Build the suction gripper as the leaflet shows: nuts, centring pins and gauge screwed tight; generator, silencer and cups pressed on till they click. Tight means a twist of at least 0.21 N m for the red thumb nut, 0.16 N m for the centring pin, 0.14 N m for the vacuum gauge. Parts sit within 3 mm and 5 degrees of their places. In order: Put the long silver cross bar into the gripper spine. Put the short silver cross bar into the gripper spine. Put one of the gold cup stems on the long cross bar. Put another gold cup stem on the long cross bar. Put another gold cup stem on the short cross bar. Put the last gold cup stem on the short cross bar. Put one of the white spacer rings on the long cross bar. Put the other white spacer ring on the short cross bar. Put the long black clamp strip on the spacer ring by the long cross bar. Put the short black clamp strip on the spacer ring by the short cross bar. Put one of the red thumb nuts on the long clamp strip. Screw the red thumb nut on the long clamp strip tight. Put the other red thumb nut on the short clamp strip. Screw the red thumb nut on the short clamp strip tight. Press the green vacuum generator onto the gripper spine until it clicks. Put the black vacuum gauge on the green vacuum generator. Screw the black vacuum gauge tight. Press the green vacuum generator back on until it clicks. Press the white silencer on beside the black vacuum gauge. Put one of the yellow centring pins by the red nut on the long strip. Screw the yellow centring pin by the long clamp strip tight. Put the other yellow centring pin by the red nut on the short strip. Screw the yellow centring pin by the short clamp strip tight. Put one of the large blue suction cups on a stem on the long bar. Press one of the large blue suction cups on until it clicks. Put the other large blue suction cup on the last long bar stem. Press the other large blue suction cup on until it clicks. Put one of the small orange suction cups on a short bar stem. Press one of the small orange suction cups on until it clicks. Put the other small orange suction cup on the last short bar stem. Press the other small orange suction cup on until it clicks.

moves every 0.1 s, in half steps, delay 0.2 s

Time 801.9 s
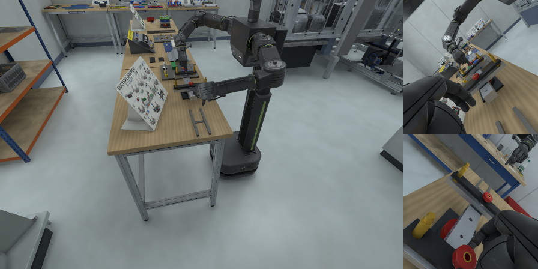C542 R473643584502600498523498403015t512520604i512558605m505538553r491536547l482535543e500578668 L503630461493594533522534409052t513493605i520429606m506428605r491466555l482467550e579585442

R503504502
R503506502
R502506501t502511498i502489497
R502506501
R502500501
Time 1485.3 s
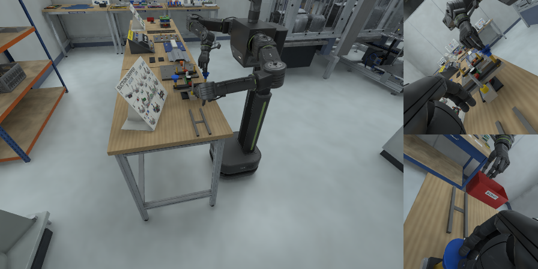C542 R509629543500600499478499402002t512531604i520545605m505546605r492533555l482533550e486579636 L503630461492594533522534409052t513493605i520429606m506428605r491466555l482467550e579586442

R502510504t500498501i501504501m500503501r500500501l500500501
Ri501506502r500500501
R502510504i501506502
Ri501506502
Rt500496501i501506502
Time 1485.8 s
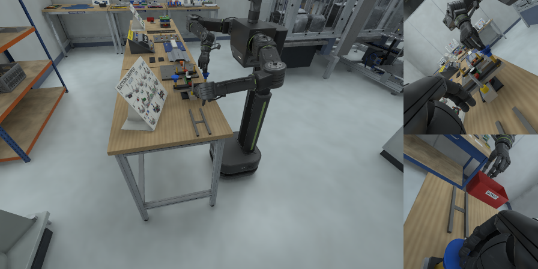C542 R509629543500600499478499402000t513535603i519543604m505545604r492533555l482533550e485579636 L503630461492594533522534409052t513493605i520429606m506428605r491466555l482467550e579586442

R500510503i502507502m500502501
Rt500495502
R500510503i502507502m500503502
Ri502507502
Rt500494502i502507502
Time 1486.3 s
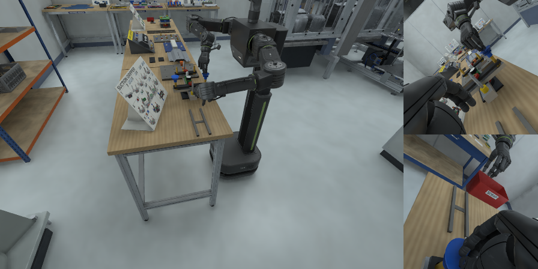C542 R509630543500600499478499402000t513535604i520545605m505546605r492533555l482533551e485580636 L503630461492594533522534409052t513493605i520429606m506428605r491466555l482467550e579586442

Rt500493502
R502512504
R502512504t500493502i501506502
Rt500492502m501503501
hold
R502510504
R502506504t500491502i501506502
R502500504
R502492504
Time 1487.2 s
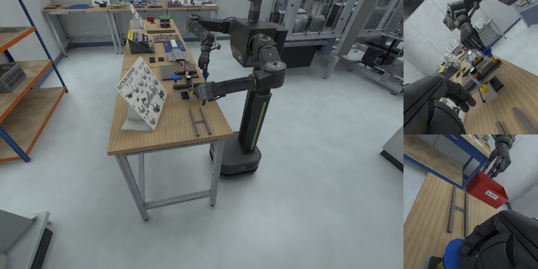C542 R509630543500600499478499402001t513533604i520547605m506547605r492533555l482533551e485580636 L503630461492594533522534409052t513493605i520429606m506428605r491466555l482467550e579586442

R502484504t499493501m500501501
R502478504t499498500i500502501m499499500
R503476502t500504499i499496499m499498499
Rt500506499i499495498
Rt500506499i499495498
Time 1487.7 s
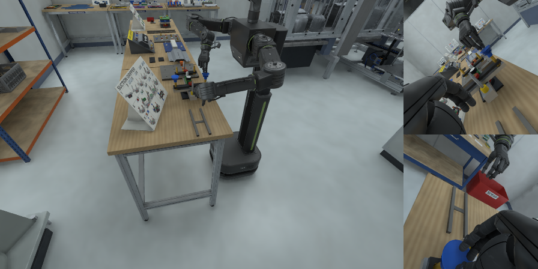C542 R509626543500600499478499402011t512526606i521551607m505548606r492533555l482533551e486578637 L503630461493594533522534409052t513493605i520429606m506428605r491466555l482467550e579586442

R500498503m500499500
hold
hold
R493494512t500497500i500504500m500504500
R483488522t500491500i500509500m500509500
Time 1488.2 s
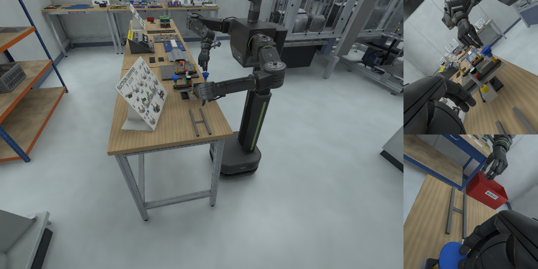C542 R509626543500600499478499402002t512532605i520547605m505546605r492533555l482533551e486577637 L503630461493594533522534409052t513493605i520429606m506428605r491466555l482467550e579586442

R467482538t500485500i500514500m500514500
R456480552t500482500i500517500m500517500
R444486568t500484500i500515500m500515500
R440494580
R438498589502502501500e545502594
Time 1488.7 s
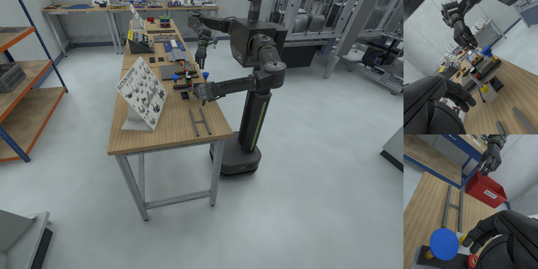C542 R501623551500600499478499402038t512514605i520565605m505565605r492533555l482533551e489576648 L503630461492594533522534409052t513493605i520429606m506428605r491466555l482467550e579586442

R440500593502504501500e550502593
R446498595502506501500
R454500598500506500500
R460502603501508498500
R465502606501508498500
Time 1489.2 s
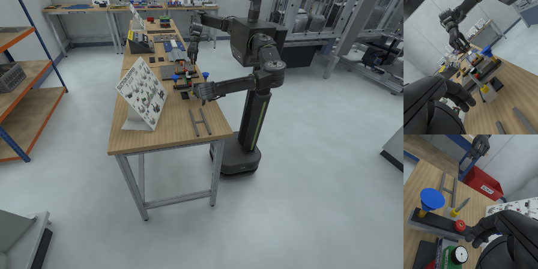C542 R489622571500600499476499403048t512509605i520569605m505569605r492533555l482533551e501577668 L503630461492594533522534409052t513493605i520429606m506428605r491466555l482467550e579585442

R468502609502510501500
R471500608502512501500
R472502607502514501500
R474502605501514498500
R472506604501514498500
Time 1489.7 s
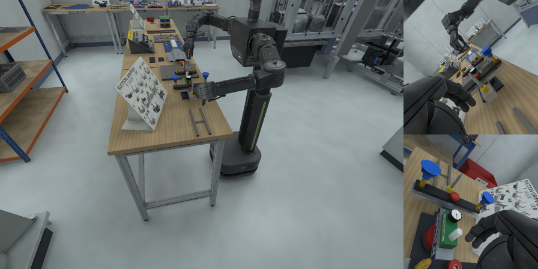C542 R482623594500600499468499405048t512509605i520569605m505569605r492533555l482533551e518580684 L503630461492594533522534409052t513493605i520429606m506428605r491466555l482467550e579585442

R470510603500514500500
R468520603502516501500
R466532605502516501500
R466544605503518500500
R467554600501518498500e544512515
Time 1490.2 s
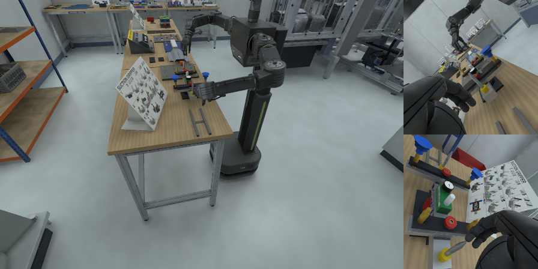C542 R475626616500600499458499409048t512509605i520569605m505569605r492533555l482533551e533582692 L503630461493594533522534409052t513493605i520429606m506428605r491466555l482467550e579585442

R471562588500518500500
R476568575502516501500
R480576557502514501500
R482584547502514501500
R485588534502512501500
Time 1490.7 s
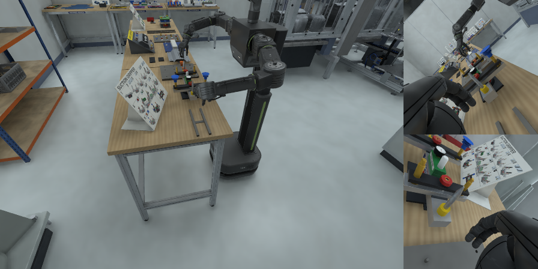C542 R468640634500600499447500415048t512509605i520569605m505569605r492533555l482533551e540584695 L503630461493594533522534409052t513493605i520429606m506428605r491466555l482467550e579586442

R488584526502510501500
R491570516502508501500
R494552511
R499530504
hold
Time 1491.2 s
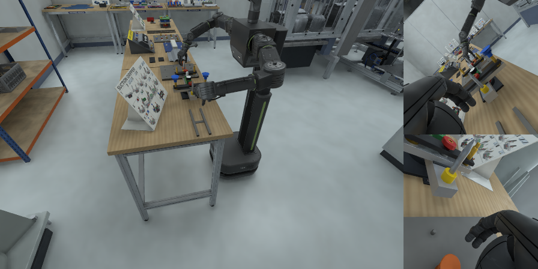C542 R465657639500600500441500419048t512509605i520569605m505569605r492533555l482533551e537586694 L502630461493594533522534409052t513493605i520429606m506428605r491466555l482467550e579586442

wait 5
R501498498
hold
hold
hold
R503502500
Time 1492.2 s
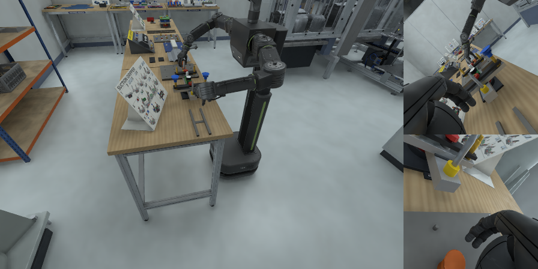C542 R465658639500600500441500419048t512509605i520569605m505569605r492533555l482533551e536586694 L503630461493594533522534409052t513493605i520429606m506428605r491466555l482467550e579586442

R503506500
R504510501
R503514502
R503518502
R502522501
R503524500
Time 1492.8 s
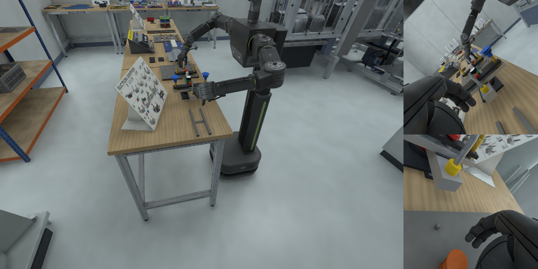C542 R465660639500600500441500419048t512509605i520569605m505569605r492533555l482533551e536586693 L503630461493594533522534409052t513493605i520429606m506428605r491466555l482467550e579586442

R503524500
R504524498
R506524499
R503522500
R503520500
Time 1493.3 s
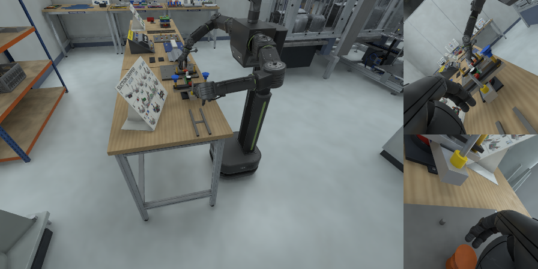C542 R466666639500600500441500419048t512509605i520569605m505569605r492533555l482533551e534587693 L503630461493594533522534409052t513493605i520429606m506428605r491466555l482467550e579586442

R502516501
R503510502
hold
hold
R503500500
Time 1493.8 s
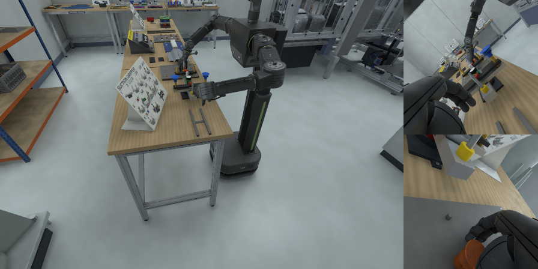C542 R466669639500600500441500419048t512509605i520569605m505569605r492533555l482533551e533588692 L503630461493594533522534409052t513493605i520429606m506428605r491466555l482467550e579586442

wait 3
Rt500502500i500497500m500497500
Rt500504500i500495500m500495500
Ri500495500m500495500
Rt500504500i500495500m500495500
Rt500504500i500495500m500495500
Rt500505500i500495500m500495500
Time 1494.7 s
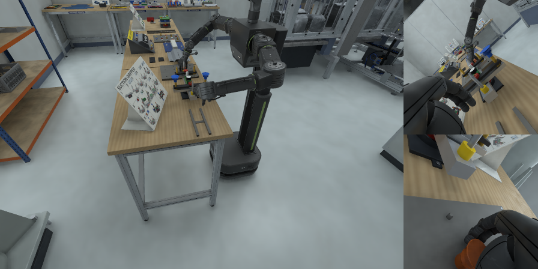C542 R466670639500600500441500419040t512512605i520564605m505565605r492533555l482533551e533588692 L503630461493594533522534409052t513493605i520429606m506428605r491466555l482467550e579586442

Rt500505500i500495500m500495500
Rt500506500i500495500m500495500
Rt500506500i500495500m500495500
Rt500506500i500495500m500495500
Rt500506500i500495500m500494500
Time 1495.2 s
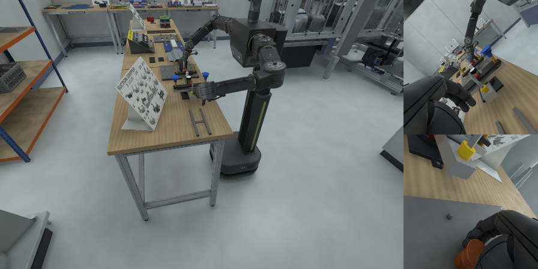C542 R466670639500600500441500419025t512519605i520557605m505557606r492533555l482533551e533588692 L503630461493594533522534409052t513493605i520429606m506428605r491466555l482467550e579586442

Rt500506500i500495500m500494500
Rt500506500i500495500m500494500
Rt500502499i500495500m500499499
R500500503t500507498i500498499m500497498l500500499
Rt501514496i499495498m500493497r500501498l500500498
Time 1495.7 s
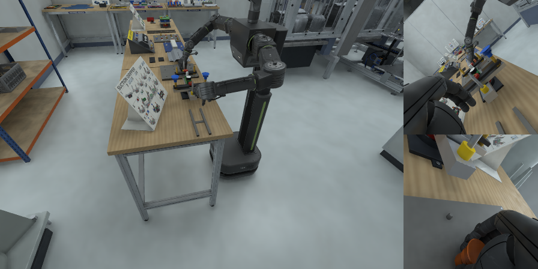C542 R466669639500600500441500419014t513524606i520551606m505552607r492533555l482533551e533588692 L503630461493594533522534409052t513493605i520429606m506428605r491466555l482467550e579586442

Rt502516495m500492497r500500497
Ri499494498l501500498
Rr500500498l501500498
Rt501514496r500500498
Rr500500498l500500498
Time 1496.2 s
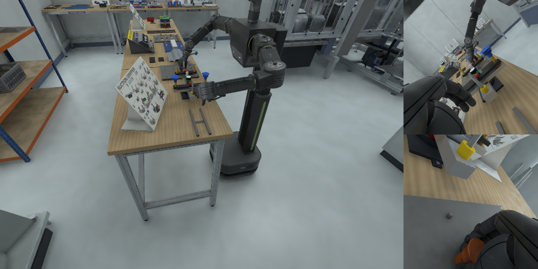C542 R466670639500600500441500419012t513526605i520550605m506551606r492534552l483533548e533588692 L503630461493594533522534409052t513493605i520429606m506428605r491466555l482467550e579586442

hold
Rr500500498l500500498
hold
hold
Rr500501498l500501498
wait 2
R501498498
R500494500
R500492500r500501499l500501499
R502488501
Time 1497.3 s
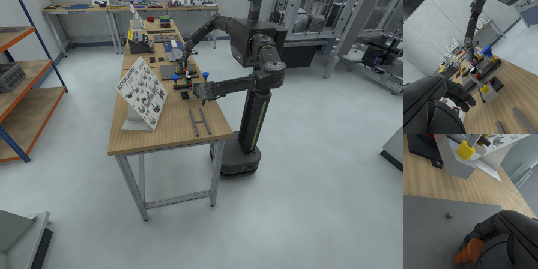C542 R466670639500600500441500419012t513526605i520550605m506551606r492534548l482534543e533588692 L503630461493594533522534409052t513493605i520429606m506428605r491466555l482467550e579586442

R502484501
R502480501
R502476501
R503472500
R504468501
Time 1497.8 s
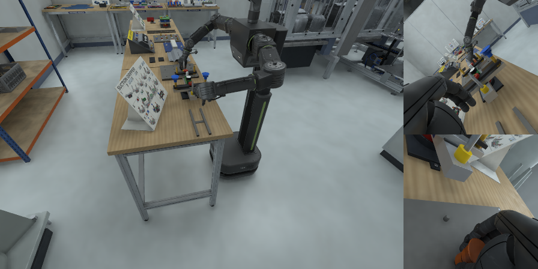C542 R466667639500600500441500419012t513526605i520550605m506551606r492535547l482535543e534587693 L503630461493594533522534409052t513493605i520429606m506428605r491466555l482467550e579586442

R504466501
R502466501
R500470500
hold
R503490500
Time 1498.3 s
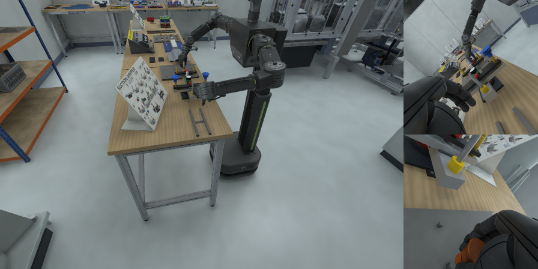C542 R466660640500600500441500419012t513526605i520550605m506551606r492535547l482535543e537586694 L503630461493594533522534409052t513493605i520429606m506428605r491466555l482467550e579586442

hold
R502498501
hold
R500496500
R500486500
R498470499498502499500
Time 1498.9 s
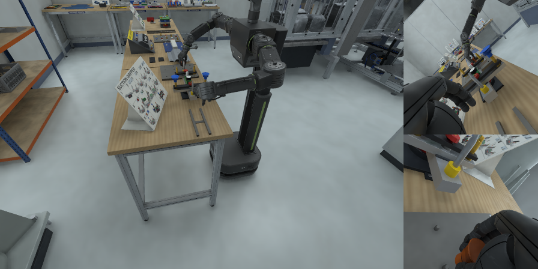C542 R466658639500600500441500419012t513526605i520550605m506551606r492535547l482535543e537586694 L503630461493594533522534409052t513493605i520429606m506428605r491466555l482467550e579586442

R497450498
R496434495
R493422490499504502500
R488416483499506502500
R478416469500508500500
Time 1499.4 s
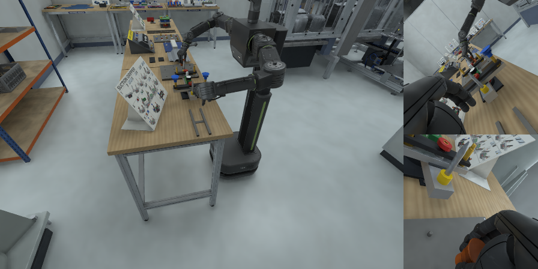C542 R465650639500600500440500420012t513526605i520550605m506551606r492535547l482535543e539584694 L503630461493594533522534409052t513493605i520429606m506428605r491466555l482467550e579586442

R470420453500508500500
R465430434500510500500
R463440422500512500500
R470454413500512500500
R477464408499512502500t500513496m499491496r499501500e431494466 Le498500499
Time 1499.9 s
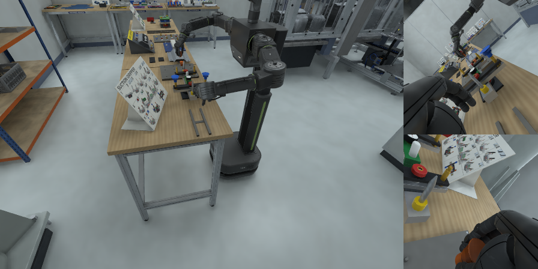C542 R459633630500600500435500424012t513526605i520550605m506551606r492535547l482535543e531584691 L503630461493594533522534409052t513493605i520429606m506428605r491466555l482467550e579586442

R488476403498512503500
R494482398498514506500
R501486396497514508500
R505490396497512508500
R511498398496508505500t500515495i498493497
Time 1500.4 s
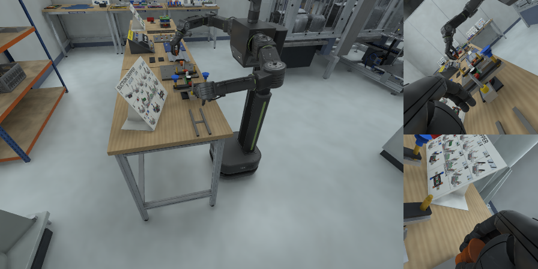C542 R454626609499600499428498431012t513526605i520550605m505551606r491536547l482535543e516583683 L503630461493594533522534409052t513493605i520429606m506428605r491466555l482467550e579586442

R516508402t500517494i498492497m500490495
R518522413t500515495i498493497m500491496
R518530426499500502500t500513496i499494498m500492496e455510454
R514532445e466508462
R512526461i499495498
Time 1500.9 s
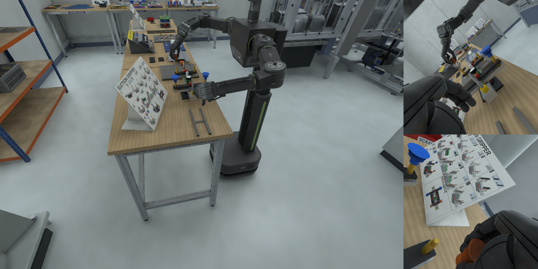C542 R456628588496600498425496434011t513526605i520549605m505551606r491536547l482535543e504585673 L503630461493594533522534409052t513493605i520429606m506428605r491466555l482467550e579586442

R507516480
hold
hold
hold
hold
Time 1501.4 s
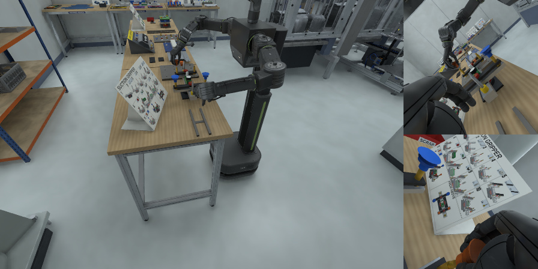C542 R458632581496600498425495434012t512526605i520550605m505551605r491536547l482535543e501586669 L503630461493594533522534409052t513493605i520429606m506428605r491466555l482467550e579586442

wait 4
R503502502
R504504501
R504504501
R504504501
R503506502
R502506501
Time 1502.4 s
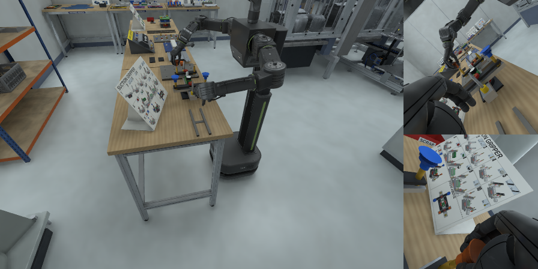C542 R458633581496600498425495434012t512526605i520550605m505551605r491536547l482535543e501586669 L503630461493594533522534409052t513493605i520429606m506428605r491466555l482467550e579586442

hold
hold
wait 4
R504500501
hold
R504502501
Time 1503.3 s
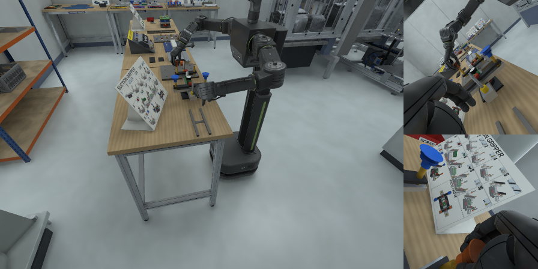C542 R458634581496600498425495434012t512526605i520550605m505551605r491536547l482535543e501587669 L503630461493594533522534409052t513493605i520429606m506428605r491466555l482467550e579586442

R502502501
R502504501
hold
R503504502
R503504502
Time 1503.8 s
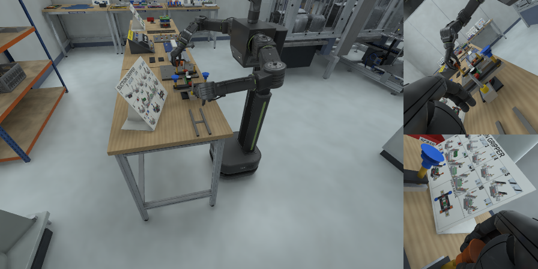C542 R458635580496600498425495434012t512526605i520550605m505551605r491536547l482535543e501587669 L503630461493594533522534409052t513493605i520429606m506428605r491466555l482467550e579586442

R503504502
R503504502
R503504502
R502504504t501514496m499491497
R502498501t502517495i499493498m499490496
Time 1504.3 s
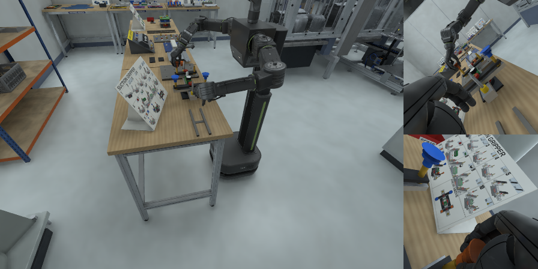C542 R458636580496600498425495434012t512526605i520550605m505552605r491536547l482535543e501588669 L503630461493594533522534409052t513493605i520429606m506428605r491466555l482467550e579586442

R500498503t502518494m499489496
Rt502517494m500489495
Ri499492497
hold
hold
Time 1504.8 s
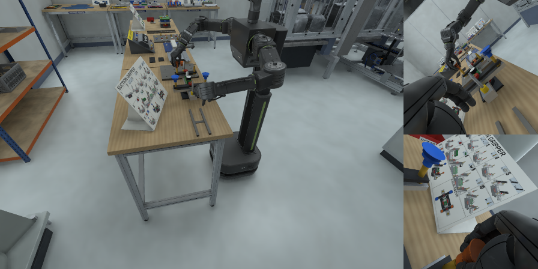C542 R458636580496600498425495434011t513527605i520549605m505551606r491536547l482535543e501588669 L503630461493594533522534409052t513493605i520429606m506428605r491466555l482467550e579586442

hold
R503502502t502523490i498490496m499486493
R503508502t502524490i497489496
R502514501t502524490
R500516503t502527488i497487495m500484492
Rt502530486i498485494m500483491
Rt503533484i498484493m501482491
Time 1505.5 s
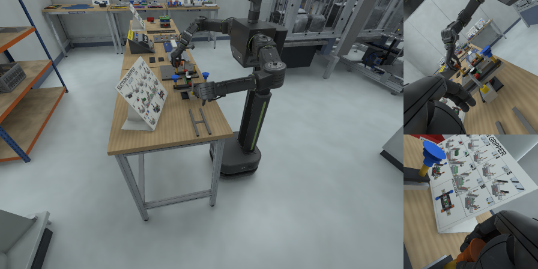C542 R458637580496600498425495434010t513528604i519550605m504551605r491536547l482535543e501588669 L503630461492594533522534409052t513493605i520429606m506428605r491466555l482467550e579586442

R500510503t503533483
Ri496486494
R498510503i496491496m502481490
Rt502530484m504480489
R498510503
